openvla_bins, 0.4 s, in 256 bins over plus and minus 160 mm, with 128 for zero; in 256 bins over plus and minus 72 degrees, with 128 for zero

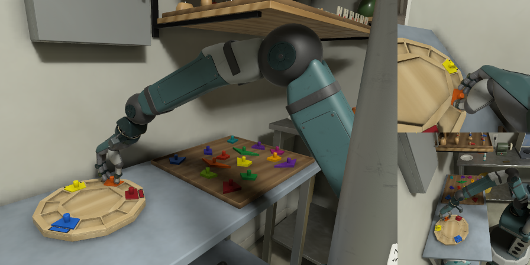R -246 126 728, -1 96 30, -85 -16 49, 25, tips 15 27 124, 24 66 126, 6 68 125. Base. Camera 367, 1 -96 -28

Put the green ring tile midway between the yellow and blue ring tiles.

128 125 127 128 128 128 66 128 128 128 128 128 128 129 126 128 128 128 128
